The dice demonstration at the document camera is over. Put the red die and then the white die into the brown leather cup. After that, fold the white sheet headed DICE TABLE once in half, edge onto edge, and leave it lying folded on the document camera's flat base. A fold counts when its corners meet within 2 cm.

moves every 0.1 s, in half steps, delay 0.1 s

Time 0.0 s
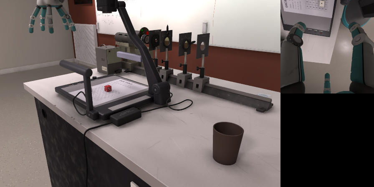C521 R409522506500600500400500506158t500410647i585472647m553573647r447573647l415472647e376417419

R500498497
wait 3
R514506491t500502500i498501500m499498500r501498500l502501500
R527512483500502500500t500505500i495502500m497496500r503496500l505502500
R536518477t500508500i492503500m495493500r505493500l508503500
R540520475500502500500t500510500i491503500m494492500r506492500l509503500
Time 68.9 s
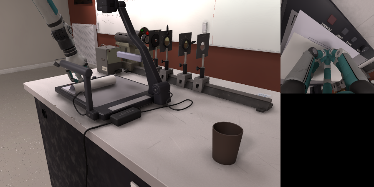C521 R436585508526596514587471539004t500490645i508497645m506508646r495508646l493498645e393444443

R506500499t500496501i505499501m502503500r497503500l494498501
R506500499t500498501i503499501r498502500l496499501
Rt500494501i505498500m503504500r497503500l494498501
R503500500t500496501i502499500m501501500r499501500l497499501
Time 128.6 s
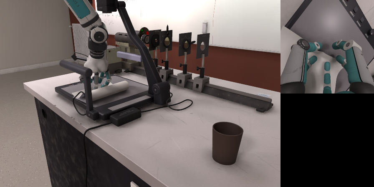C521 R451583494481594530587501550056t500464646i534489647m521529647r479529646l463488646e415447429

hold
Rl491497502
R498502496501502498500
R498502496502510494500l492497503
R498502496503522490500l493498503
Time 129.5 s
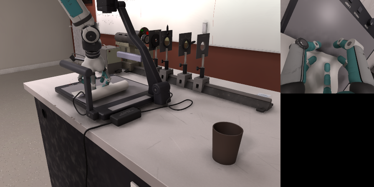C521 R452582494496595532594494532062t500462646i537488647m523532647r477532646l462488646e412443429

R507504497502536501500l494498502
R508504496501532506500
R510504497501522516500l494498502
R510506497504514525500
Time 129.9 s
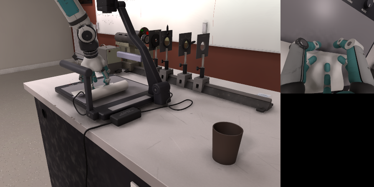C521 R454582494504595532599493510062t500462646i537488647m523532647r477532646l462488647e410442429

R510504497504504532500
R508502499500496534500l494498502
R508500499497490532500
R505498496495482528500l495499501
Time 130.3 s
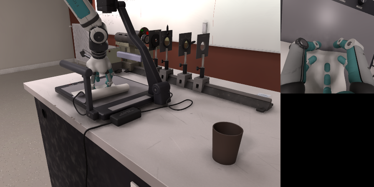C521 R456583493485593532599515503062t500462646i537488647m523532647r477531646l462487647e416447428

R501496491496474522500l498500500
R500496490499468514500t500501500i498501500m499499500r500500501l505502499
R501498488501466508500m499498500l507502498
R501500488504464505500t500506498i491503497m495493497r504495498l513504496
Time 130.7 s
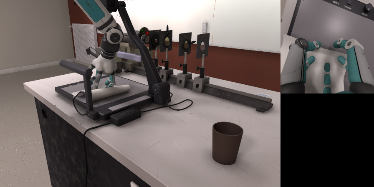C521 R457582492465590525593531519060t500462646i536488647m523532647r479530646l458487648e422455429

R501502486506464502500t500502500i497501500m499498500r500499501l504501499
R501502486510466497500t500503500i496501500m498497500r501498501l504501500
R502502487516476492500t500502501i498500501m499499501r501498501l503501501
R499504487521486488500t500503501m498497501
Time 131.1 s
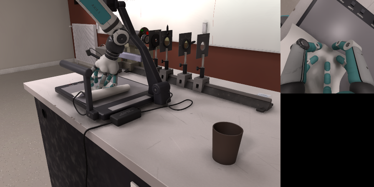C521 R458583490458589519584530544052t500465646i531490646m520528646r481526645l467489646e424460429

R497502490519494487500t500499500i499500500m499500500r499501501l501500500
R496502492515500489500t500505499i493503498m495494498r503495499l507502498
R496502495509504494500t500510496i486505494m491488494r507489495l513505494
R497500498504502498500t500514495i482506492m489485492r510485493l517507493
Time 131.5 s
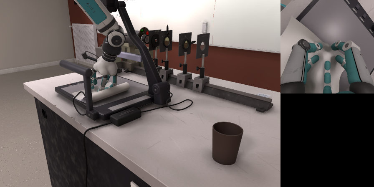C521 R458583488465589528583516553046t500467646i528491646m518525646r484524645l471489646e423455426

Rt500509497i488504495m493490495r507490495l512505495
Rt500493503i511496505m506508505r493509505l490497505
Rm509512507
hold
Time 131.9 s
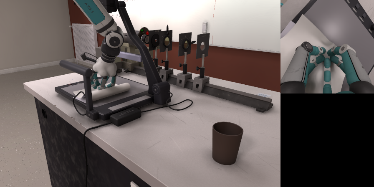C521 R458584488466589530584515552021t500478643i515495641m510514641r491513641l484495641e423454426

R496498499
Rr498503501l496499501
Rr498504501l496499501
Rr498504501l496498501
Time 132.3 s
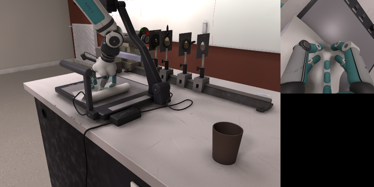C521 R457583488466589530584515552044t500469646i528491646m518525647r483522646l473492646e423454426

hold
Rr497505502l495498502
R497496498
R497492498r497505502l495497502
R498492496
R501492496
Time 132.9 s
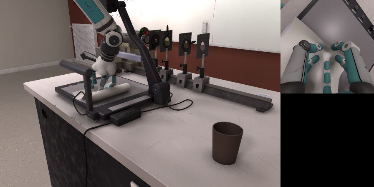C521 R457583488466589530584515552046t500469646i528491646m518525647r481526647l470490647e423453426

R502494494r500501500l501501500
R504496491500498500500r501498499l502501499
R505496486500496500500r502498499
R505498486l502501499
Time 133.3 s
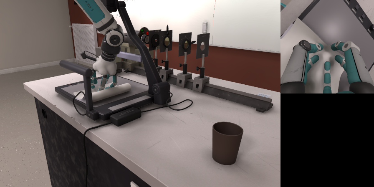C521 R458582487466589530584515553047t500469646i528491646m518525647r481527647l469490647e423453425

R504500488r501499500
R501500491500498500500
R501502496r500499500
R498506499
